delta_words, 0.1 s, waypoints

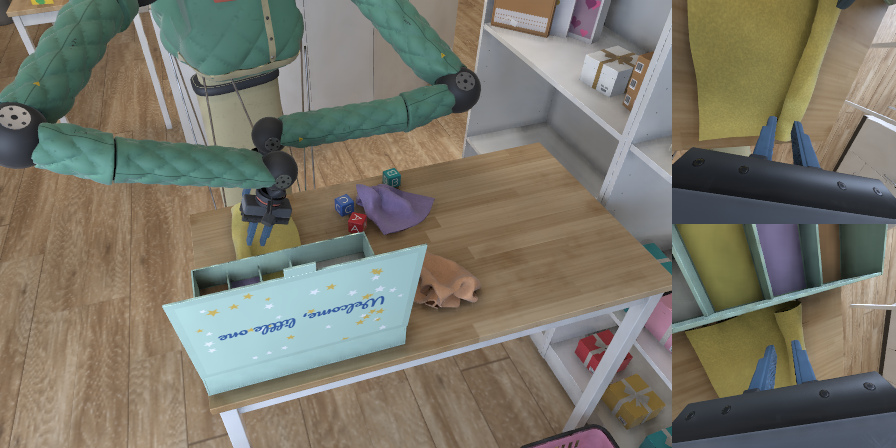R -234 901 912, -36 93 -10, -89 -37 -25, 22. L -265 901 1052, -36 93 -10, -89 -37 -25, 22. Base. Camera 962, -3 68 73, 100 4 0

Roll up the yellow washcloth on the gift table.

R left 6 up 3 near 2 tipaway 2 tipright 9 L left 6 up 3 near 2 tipaway 3 tipright 9 B500500499
